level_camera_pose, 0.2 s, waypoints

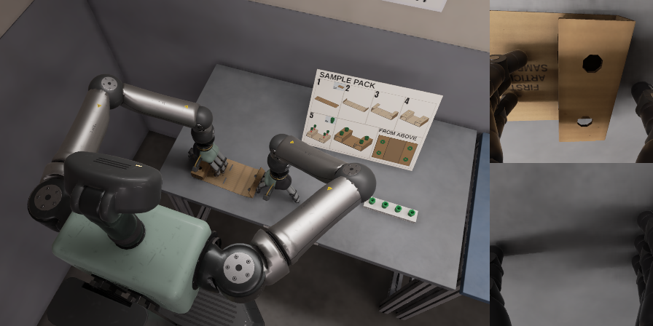R 47 1330 600, -1 100 0, -90 -1 43, 126, tips 0 -76 145, 23 67 149, 0 68 149, -23 69 149. L -213 1322 719, -7 100 3, -90 -8 43, 114, tips 0 68 145, 23 -48 148, 0 -65 147, -23 -61 147. Base. Camera 1348, -5 88 48, 100 5 0
R512833400499600500410499543126t500500500i500500500m500500500r500500500 L447831430493600503410492543114t500500500i500500500m500500500r500500500 B500500500

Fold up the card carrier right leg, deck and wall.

R508833402499600499409499542126t500501500i500521491m500520491r500519492 L447834429489599505410488542115t500500501i500475496m500499500r500493499 B500500501
